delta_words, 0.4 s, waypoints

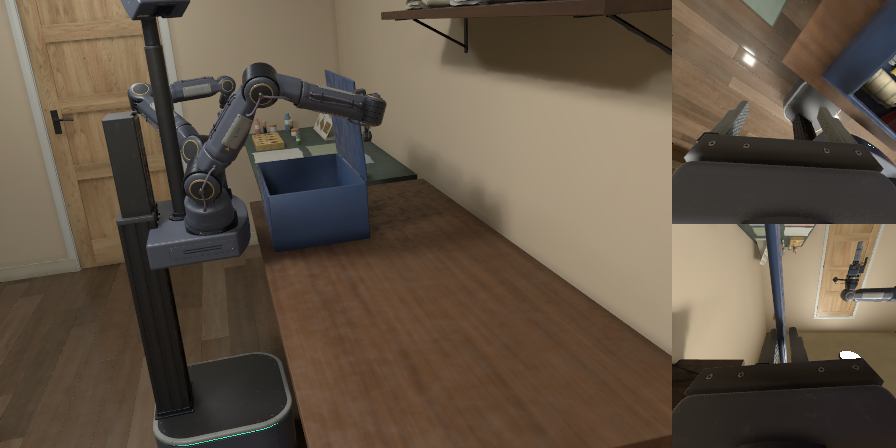R 34 261 1862, -20 0 98, -98 9 -20, 15. L -441 450 2333, 0 100 0, 68 0 -73, 100. Base. Camera 711, -3 33 94, 100 8 0

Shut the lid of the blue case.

R left 31 down 4 near 7 tipaway 2 tipright 7 close 1 L right 0 B500500500
